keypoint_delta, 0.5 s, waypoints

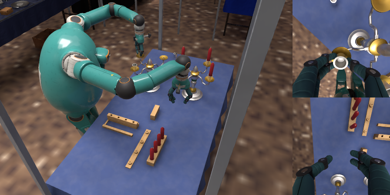R 161 871 969, 0 100 0, -97 0 26, 43, tips 0 -31 145, 12 30 147, -12 30 146. L -57 898 1496, 0 100 0, 34 0 -94, 18, tips 0 18 145, 12 -18 147, -12 -15 146. Base. Camera 1883, -1 66 75, 100 2 0

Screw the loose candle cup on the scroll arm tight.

R501500500503501499493500500t500500500i500501500m500500500 L501500502473500519531500481t500469484i500526489m500522490 B500500500
